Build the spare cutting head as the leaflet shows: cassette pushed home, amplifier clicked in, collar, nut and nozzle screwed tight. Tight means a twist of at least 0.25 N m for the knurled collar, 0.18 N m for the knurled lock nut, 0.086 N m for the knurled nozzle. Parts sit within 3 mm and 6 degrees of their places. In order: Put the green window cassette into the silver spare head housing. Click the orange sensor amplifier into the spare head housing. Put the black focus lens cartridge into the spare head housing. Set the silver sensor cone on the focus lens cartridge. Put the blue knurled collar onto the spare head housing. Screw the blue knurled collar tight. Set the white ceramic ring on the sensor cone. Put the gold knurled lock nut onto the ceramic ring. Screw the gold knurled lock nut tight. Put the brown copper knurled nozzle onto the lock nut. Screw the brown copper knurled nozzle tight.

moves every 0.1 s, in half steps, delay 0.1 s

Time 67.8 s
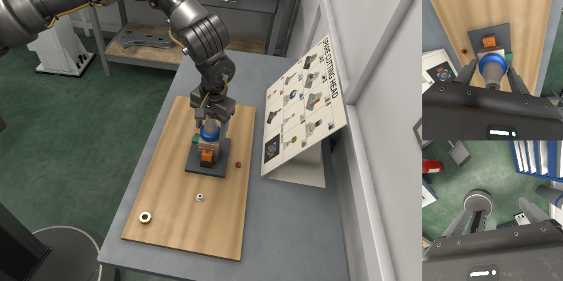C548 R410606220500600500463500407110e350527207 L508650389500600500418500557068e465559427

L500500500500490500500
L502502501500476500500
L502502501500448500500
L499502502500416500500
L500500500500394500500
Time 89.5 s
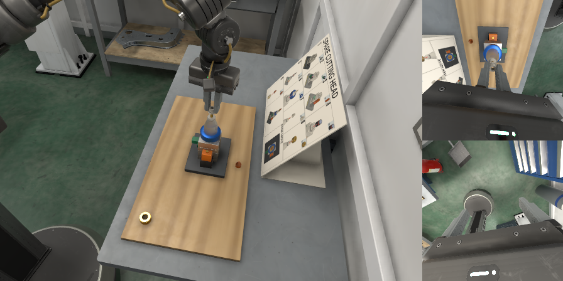C548 R410606220500600500463500407110e350527207 L508629389500600500408500540014e460548426

L500522500
L500514500
hold
hold
L499500502500500500514
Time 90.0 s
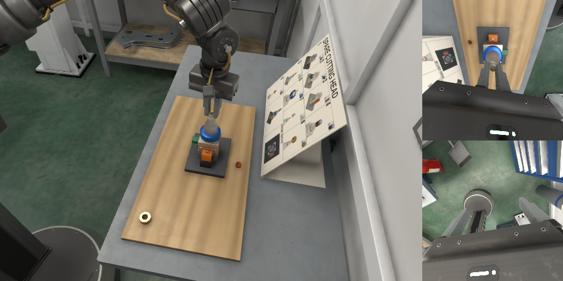C548 R410606220500600500463500407110e350527207 L508633389500600500408500540014e461549426

hold
hold
hold
L500500500
hold
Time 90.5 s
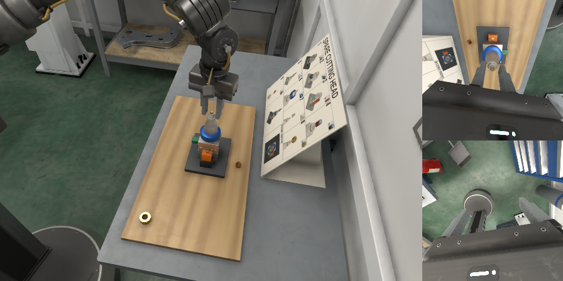C548 R410606220500600500463500407110e350527207 L508633389500600500408500540028e461549427

L500498497
L497486495500496500500
L491476489500492500500
L474478469500476500500
L455492445500458500500
L441510424500444500500
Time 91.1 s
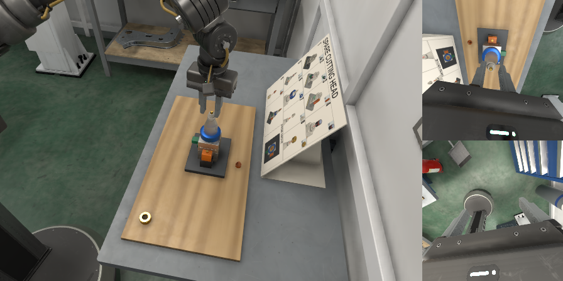C548 R410606220500600500463500407110e350527207 L505630385500600500404500529028e461548426

L435524416500438500526e513508474
L432536411500434500500e513502458
L432542414499436502500e515506452
L432548414499436502500e519520448
L432552416499436502500e522530445
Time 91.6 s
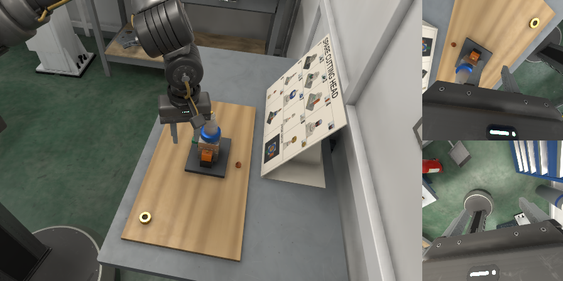C548 R410606220500600500463500407110e350527207 L489637364500600500403500476054e464550416

L437558420500438500500
L438562422500440500500
L443570426498444499500
L445576430497446500500
L452584439499454502500
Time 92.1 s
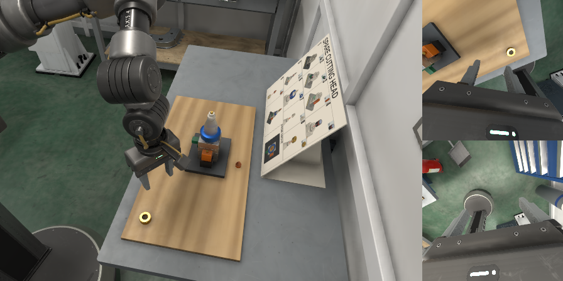C548 R410606220500600500463500407110e350527207 L473653344501600500428501431054e470562398

L462586453500464500500
L475578470500478500500
L491556486498490499500e504536477
L497530497
hold
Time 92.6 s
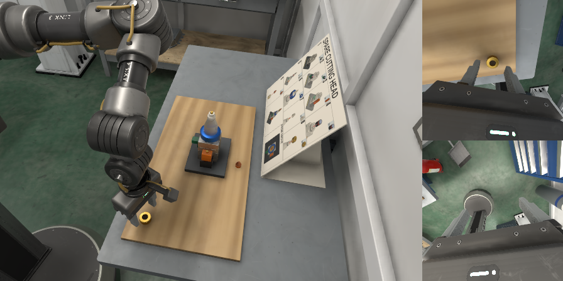C548 R410606220500600500463500407110e350527207 L466671335500600500445500417054e472573389

hold
hold
hold
L502510501
L502520501
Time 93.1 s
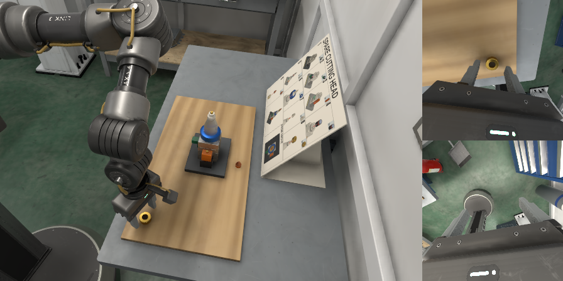C548 R410607220500600500463500407110e350527207 L466672335500600500445500417054e472574389

L502526501
L502522501
L500514500
hold
hold
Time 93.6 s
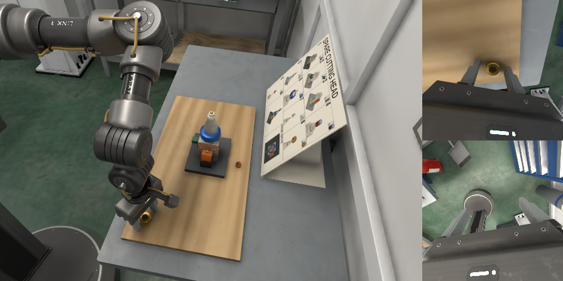C548 R410606220500600500463500407110e350527207 L467677336500600500445500417054e472577388

L499500502500500500468
hold
hold
hold
hold
hold
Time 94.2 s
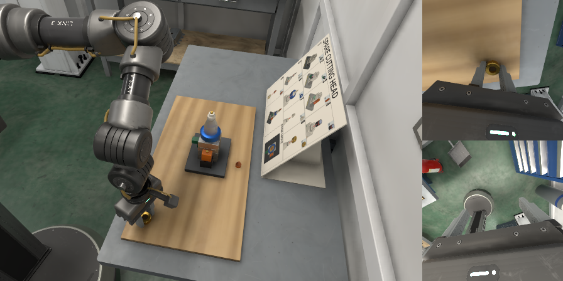C548 R410606220500600500463500407110e350527207 L467676336500600500445500417030e472577388

hold
L500498500500500500492
hold
hold
L500500500
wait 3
L500478503500494500500
L505454507500486500500
L518428522500462500500
L528416538500434500500
L540410554500406500500e490440566
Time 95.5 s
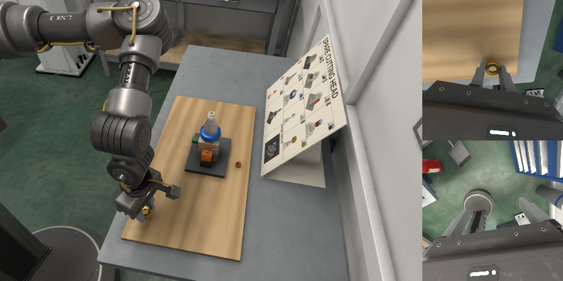C548 R410607220500600500463500407110e350527207 L469667338501600500460500408029e472570395

L546418559499392502500e484434563
L551426563500386503500e483444565
L549434562502386501500e481448558
L548440564502384501500e481458552
L548444564501386498500e480464549
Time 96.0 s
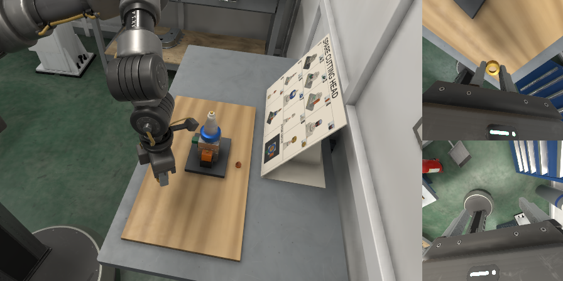C548 R410606220500600500463500407110e350527207 L481647353500600500551500414029e467556411

L548450564500386500500e480466544
L549452562500386500500e481472539
L549454562500384500500e481470531
L549456562500386500500e482476529
L549458562500386500500e485480526
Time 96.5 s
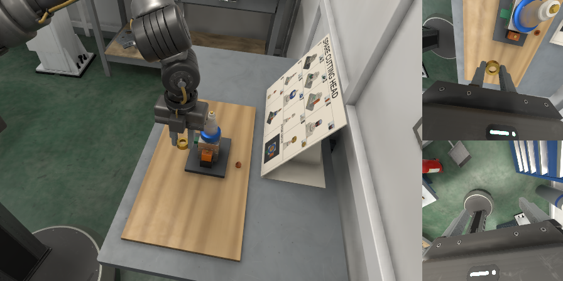C548 R410606220500600500463500407110e350527207 L493635369500600500600500497029e462548421

L548460564502386501500e486482519
L548464564502386501500e490488515
L548468561501388498500e489484509
L540480551501404498500e492488506
L532490542501426498500
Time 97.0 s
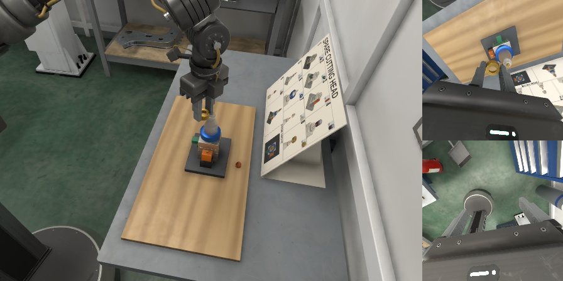C548 R410606220500600500463500407110e350527207 L505626385500600500558500582029e459545425

L519508524500456500500
L509524511500480500500
L503534503
L500532500
L498522499
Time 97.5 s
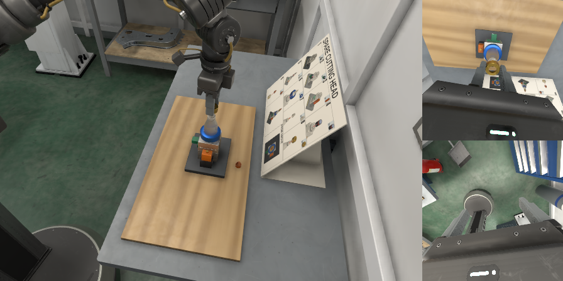C548 R410606220500600500463500407110e350527207 L509630389500600500533500594029e461549426

hold
hold
hold
L500502500488500505500
L500506500476500509500
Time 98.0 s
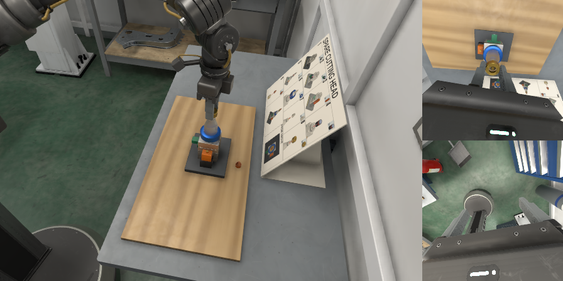C548 R410606220500600500463500407110e350527207 L508632389500600499533501594029e461550428

L500510503481500507500
L500508503490500502500
L498506496
L497504492
L498504493507500498500
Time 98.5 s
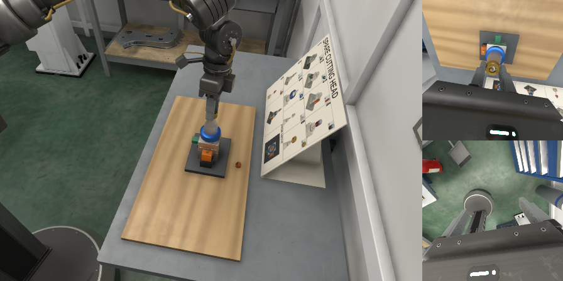C548 R410606220500600500463500407110e350527207 L508634389496599488533513594029e461553432

L498504499511500496500
L500506500515500495500
L500506503515500495500
L502506501511500496500
L500506500
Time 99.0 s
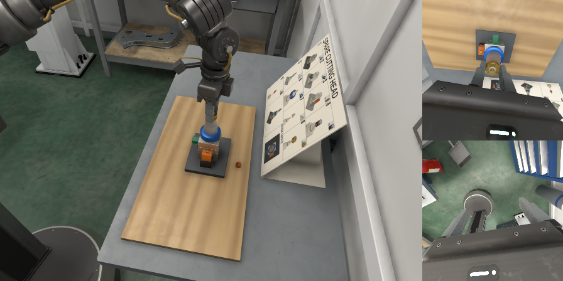C548 R410606220500600500463500407110e350527207 L508635389500600499533501594029e462552427

hold
hold
hold
hold
L500502500500516500500e498492496
